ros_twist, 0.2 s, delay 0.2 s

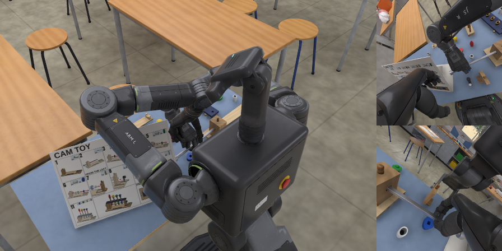R 358 -110 815, -6 -3 -100, -100 -4 6, 5, tips 15 36 123, 24 56 125, 7 56 125, -10 42 56, -22 42 51. L 267 -26 1004, -32 0 -95, -92 -25 31, 66, tips 15 -6 125, 21 -87 126, 4 -87 125, -12 -88 122, -27 -87 110. Base. Camera -318 509 1878, 52 -47 -72, -67 -74 0

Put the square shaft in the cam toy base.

right_twist: {linear: {x: 0.006, y: -0.009, z: -0.004}, angular: {x: 0.00, y: 0.00, z: 0.00}}
right_gripper: {position: 0.000}
right_thumb: {thumb_x: 0.000, thumb_y: 0.000, thumb_z: 0.000}
right_index: {index_x: 0.000, index_y: 0.000, index_z: 0.000}
right_middle: {middle_x: 0.000, middle_y: 0.000, middle_z: 0.000}
right_ring: {ring_x: 0.000, ring_y: 0.000, ring_z: 0.000}
right_little: {little_x: 0.000, little_y: 0.000, little_z: 0.000}
left_twist: {linear: {x: 0.000, y: 0.000, z: 0.000}, angular: {x: 0.00, y: 0.00, z: 0.00}}
left_gripper: {position: 0.066}
left_thumb: {thumb_x: 0.000, thumb_y: 0.000, thumb_z: 0.000}
left_index: {index_x: 0.000, index_y: 0.000, index_z: 0.000}
left_middle: {middle_x: 0.000, middle_y: 0.000, middle_z: 0.000}
left_ring: {ring_x: 0.000, ring_y: 0.000, ring_z: 0.000}
left_little: {little_x: 0.000, little_y: 0.000, little_z: 0.000}
cmd_vel: {linear: {x: 0.000, y: 0.000}, angular: {z: 0.00}}
